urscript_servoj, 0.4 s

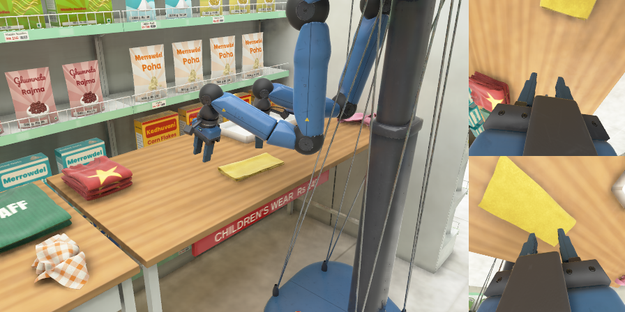R joints -53 8 104 -15 -112 7, 358 67 914, 19 -16 -97, 63 -74 24, 44. L joints 27 -9 127 9 -104 -118, 386 337 938, 27 -3 -96, -96 7 -28, 40. Torso joints 737. Base. Camera -518 1152 1454, 62 -67 -40, -74 -68 -1
servoj([-0.9319, 0.1382, 1.8111, -0.2674, -1.9481, 0.1199]) # right
rq_move(137) # right
servoj([0.4794, -0.1633, 2.2195, 0.1549, -1.8167, -2.0666]) # left
rq_move(146) # left
set_torso([0.737])
set_base([0.000, 0.000, 0.0000])

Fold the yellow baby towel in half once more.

servoj([-0.9361, 0.2435, 1.6655, -0.2147, -1.9548, 0.3926]) # right
servoj([0.5538, -0.1079, 2.1821, 0.1567, -1.8511, -2.1151]) # left
set_base([0.000, 0.000, -0.0002])
